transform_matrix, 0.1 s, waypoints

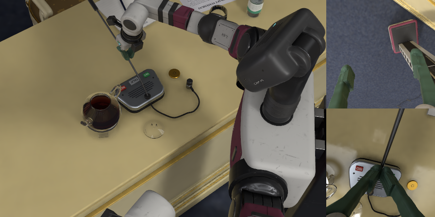R 444 -472 142, 11 -11 -99, -71 -70 0, 0. L 270 289 474, 0 0 -100, 0 -100 0, 100. Camera 242 641 1553, 3 -55 -84, -99 -14 5
right matrix: 0.694 -0.711 0.114 0.444 -0.702 -0.704 -0.112 -0.472 0.160 -0.003 -0.987 0.142; gripper: 0.000
left matrix: 1.000 0.001 0.002 0.270 0.001 -1.000 -0.002 0.289 0.002 0.002 -1.000 0.474; gripper: 0.100

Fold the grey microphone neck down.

right matrix: 0.693 -0.711 0.117 0.445 -0.701 -0.703 -0.119 -0.474 0.167 0.001 -0.986 0.140
left matrix: 1.000 0.001 0.001 0.271 0.001 -1.000 -0.001 0.287 0.001 0.001 -1.000 0.474
